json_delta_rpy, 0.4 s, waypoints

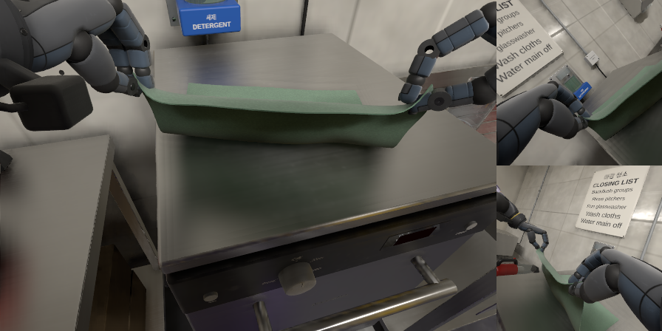R 389 -234 1230, 30 62 -72, 76 31 58, 0, tips 19 33 106, 26 44 107, 7 44 107. L 483 24 1231, 45 -23 -87, -79 36 -50, 0, tips 17 -36 105, 26 -41 107, 7 -41 107. Head -15 44. Camera 214 -22 1353, 69 -19 -70, -26 -97 0

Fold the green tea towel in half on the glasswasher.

{"right": {"position": {"x": 17.7, "y": -7.0, "z": 12.3}, "rotation": {"roll": 0.5, "pitch": 5.7, "yaw": -3.8}, "thumb": {"thumb_x": 2.4, "thumb_y": 34.9, "thumb_z": -20.1}, "index": {"index_x": 0.0, "index_y": -23.3, "index_z": -16.3}, "middle": {"middle_x": 0.0, "middle_y": -14.3, "middle_z": -8.3}}, "left": {"position": {"x": 18.6, "y": -5.4, "z": 13.0}, "rotation": {"roll": 2.1, "pitch": 4.2, "yaw": 1.3}, "thumb": {"thumb_x": 4.9, "thumb_y": -30.1, "thumb_z": -17.0}, "index": {"index_x": 0.0, "index_y": 21.9, "index_z": -16.1}, "middle": {"middle_x": 0.0, "middle_y": 12.7, "middle_z": -7.1}}, "head": {"pan": -0.1, "tilt": -0.1}}
